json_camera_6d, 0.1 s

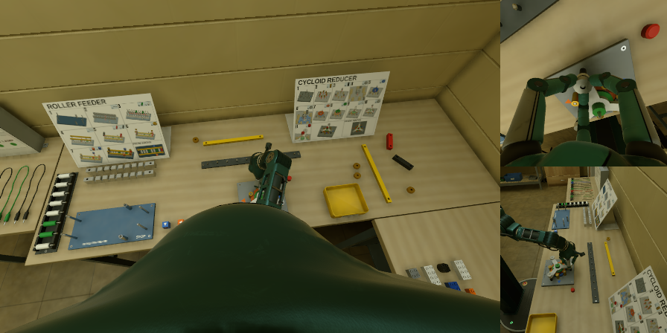R 43 52 918, 0 48 88, 66 66 -36, 21, tips 0 -20 151, 16 9 151, -16 9 151. Base. Camera 902, 0 -48 -88
{"arm": {"position": [0.043, 0.052, 0.918], "rotation": [0.752, -0.578, 0.316, 0.659, 0.659, -0.363], "gripper": 0.021, "thumb": [0.000, -0.020, 0.151], "index": [0.016, 0.009, 0.151], "middle": [-0.016, 0.009, 0.151]}, "base": [0.000, 0.000, 0.000]}

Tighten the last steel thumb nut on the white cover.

{"arm": {"position": [0.042, 0.050, 0.917], "rotation": [0.967, -0.222, 0.123, 0.254, 0.848, -0.466], "gripper": 0.008, "thumb": [0.000, -0.019, 0.151], "index": [0.015, 0.009, 0.151], "middle": [-0.015, 0.009, 0.151]}, "base": [0.000, 0.000, 0.000]}
